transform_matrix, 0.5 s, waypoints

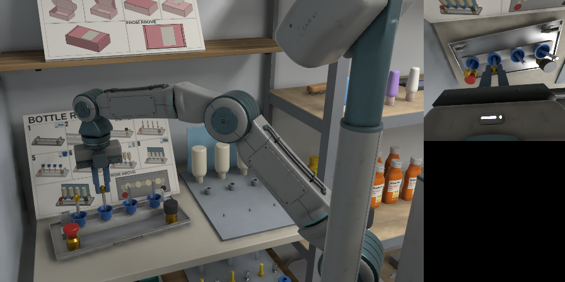R 499 441 128, 0 0 -100, 0 -100 0, 13. Base. Camera -457 497 633, 87 -33 -38, -35 -94 0
matrix: 1.000 0.002 0.001 0.499 0.002 -1.000 -0.002 0.441 0.001 0.002 -1.000 0.128; gripper: 0.013
base: 0.000 0.000 0.000

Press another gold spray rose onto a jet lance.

matrix: 1.000 0.002 0.006 0.499 0.002 -1.000 -0.003 0.441 0.006 0.003 -1.000 0.116; gripper: 0.000
base: 0.000 0.000 -0.001
